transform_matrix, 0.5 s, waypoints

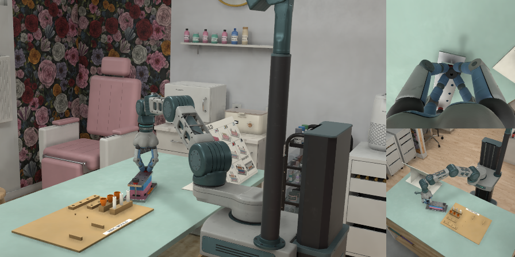R 671 -263 939, 0 0 -100, -98 18 0, 20, tips 0 -18 157, 21 0 157, 0 21 157, -18 0 157. Base. Camera -502 1386 1522, 49 -85 -20, -86 -50 3
matrix: -0.180 -0.984 0.002 0.671 -0.984 0.180 -0.002 -0.263 0.002 -0.002 -1.000 0.939; gripper: 0.020; thumb: 0.000 -0.018 0.157; index: 0.021 0.000 0.157; middle: 0.000 0.021 0.157; ring: -0.018 0.000 0.157
base: 0.000 0.000 0.000

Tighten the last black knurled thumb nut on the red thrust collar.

matrix: -0.245 -0.970 -0.001 0.671 -0.970 0.245 0.000 -0.263 0.001 0.001 -1.000 0.939; gripper: 0.028; thumb: 0.000 -0.023 0.158; index: 0.026 0.000 0.158; middle: 0.000 0.026 0.157; ring: -0.022 0.000 0.157
